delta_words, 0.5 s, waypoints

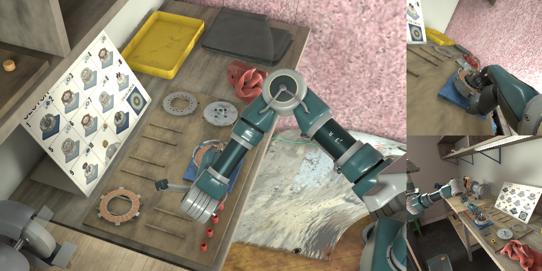R 18 1024 827, 7 85 52, 29 -51 81, 21, tips 17 21 107, 17 72 108, 7 44 74, -10 42 65, -21 39 59. Base. Camera 1084, 0 73 68, 100 0 0

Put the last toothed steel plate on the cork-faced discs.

R up 27 close 1t500500500i500500500r500498502l500500501 B500500500
